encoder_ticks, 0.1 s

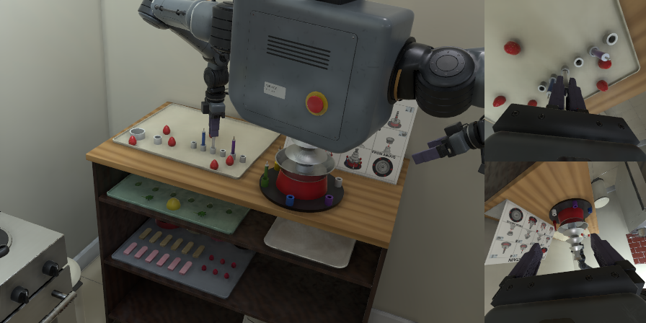R joints -53 116 19 126 -9 21 60, 376 -182 269, 7 76 -64, -100 9 0, 94. L joints 82 78 -118 93 -54 -3 -113, 362 532 91, 0 0 -100, -60 -80 0, 11. Torso joints 609. Base. Camera -896 -429 861, 73 48 -49, 58 -81 7
1443,3369,2262,3478,1949,2287,2727,94,2985,2935,702,3104,1432,2012,767,11,609,0,0,2048

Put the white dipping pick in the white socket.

1443,3369,2262,3478,1949,2287,2727,94,3024,2950,731,3122,1364,2013,771,0,609,0,0,2048
